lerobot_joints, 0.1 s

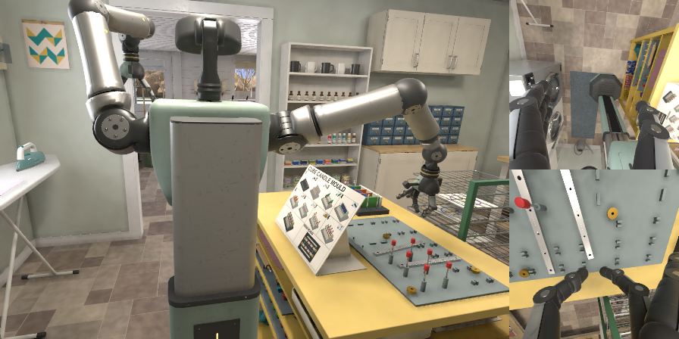R joints 46 126 -89 82 -48 28 59, 86 -823 992, 10 -6 -99, 99 0 11, 16, tips 0 -18 144, 23 103 129, 0 16 146, -23 102 129. L joints 159 17 -147 83 -83 66 -145, 506 227 1364, 0 0 -100, 0 -100 0, 126, tips 0 76 145, 23 -74 147, 0 -74 147, -23 -74 147. Torso joints 784. Base. Camera -802 61 1432, 93 -24 -26, -24 -97 3
{"right_j1.pos": 46.3, "right_j2.pos": 126.0, "right_j3.pos": -88.9, "right_j4.pos": 82.0, "right_j5.pos": -48.3, "right_j6.pos": 28.2, "right_j7.pos": 59.2, "right_grip.pos": 13, "right_thumb_x.pos": 0.0, "right_thumb_y.pos": -18.0, "right_thumb_z.pos": 144.4, "right_index_x.pos": 23.0, "right_index_y.pos": 102.6, "right_index_z.pos": 129.2, "right_middle_x.pos": 0.0, "right_middle_y.pos": 16.0, "right_middle_z.pos": 146.3, "right_ring_x.pos": -23.0, "right_ring_y.pos": 102.5, "right_ring_z.pos": 129.1, "left_j1.pos": 159.4, "left_j2.pos": 16.5, "left_j3.pos": -147.3, "left_j4.pos": 83.0, "left_j5.pos": -83.1, "left_j6.pos": 66.1, "left_j7.pos": -145.0, "left_grip.pos": 100, "left_thumb_x.pos": 0.0, "left_thumb_y.pos": 75.7, "left_thumb_z.pos": 144.9, "left_index_x.pos": 23.0, "left_index_y.pos": -74.1, "left_index_z.pos": 146.5, "left_middle_x.pos": 0.0, "left_middle_y.pos": -74.1, "left_middle_z.pos": 146.5, "left_ring_x.pos": -23.0, "left_ring_y.pos": -74.1, "left_ring_z.pos": 146.5, "t1.pos": 783.7, "forward.pos": 0.0, "left.pos": 0.0, "turn_left.pos": 0.0}

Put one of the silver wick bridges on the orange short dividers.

{"right_j1.pos": 46.2, "right_j2.pos": 125.4, "right_j3.pos": -89.0, "right_j4.pos": 81.2, "right_j5.pos": -48.3, "right_j6.pos": 28.5, "right_j7.pos": 59.1, "right_grip.pos": 13, "right_thumb_x.pos": 0.0, "right_thumb_y.pos": -18.2, "right_thumb_z.pos": 144.4, "right_index_x.pos": 23.0, "right_index_y.pos": 102.7, "right_index_z.pos": 129.4, "right_middle_x.pos": 0.0, "right_middle_y.pos": 16.2, "right_middle_z.pos": 146.3, "right_ring_x.pos": -23.0, "right_ring_y.pos": 103.0, "right_ring_z.pos": 129.5, "left_j1.pos": 159.3, "left_j2.pos": 16.1, "left_j3.pos": -147.2, "left_j4.pos": 82.8, "left_j5.pos": -83.1, "left_j6.pos": 66.3, "left_j7.pos": -144.9, "left_grip.pos": 100, "left_thumb_x.pos": 0.0, "left_thumb_y.pos": 75.7, "left_thumb_z.pos": 144.9, "left_index_x.pos": 23.0, "left_index_y.pos": -74.1, "left_index_z.pos": 146.5, "left_middle_x.pos": 0.0, "left_middle_y.pos": -74.1, "left_middle_z.pos": 146.5, "left_ring_x.pos": -23.0, "left_ring_y.pos": -74.1, "left_ring_z.pos": 146.5, "t1.pos": 783.8, "forward.pos": -20.3, "left.pos": 1.6, "turn_left.pos": 0.0}
